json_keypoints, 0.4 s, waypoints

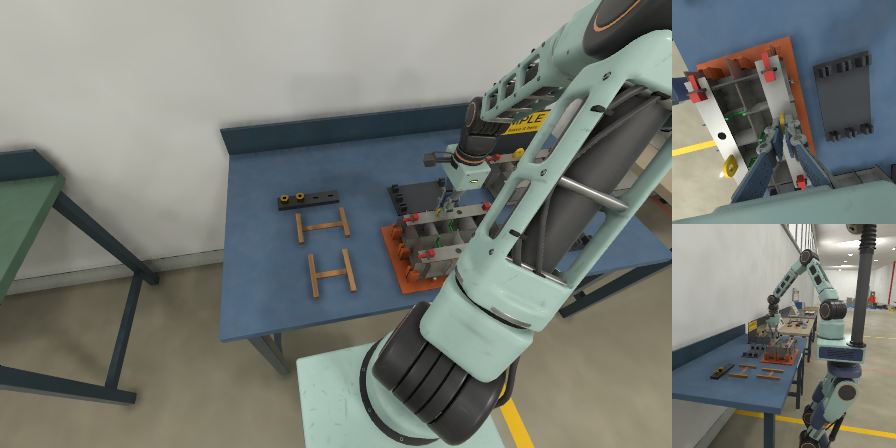R 413 -261 130, 0 0 -100, 100 -2 0, 5. Base. Camera -8 121 728, 58 -12 -81, -20 -98 0
{"arm": {"points": [413.4, -260.7, 249.7, 401.0, -260.6, 129.7, 425.9, -261.1, 129.7]}, "base": [0.0, 0.0, 0.000]}

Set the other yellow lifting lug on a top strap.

{"arm": {"points": [413.7, -260.8, 247.5, 395.9, -260.5, 127.5, 430.9, -261.2, 127.5]}}
